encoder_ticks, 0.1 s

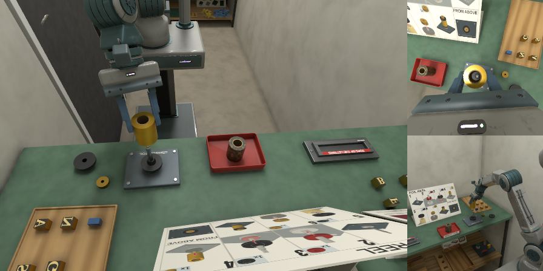R joints -15 30 -25 91 36 38 -43, 702 4 198, 46 13 -88, 26 -97 0, 48. Torso joints 515. Camera 1046 75 562, -63 12 -77, 13 99 4
1879,2394,1767,3078,2455,2485,1562,48,515

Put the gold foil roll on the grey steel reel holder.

1886,2397,1774,3086,2461,2474,1551,42,515
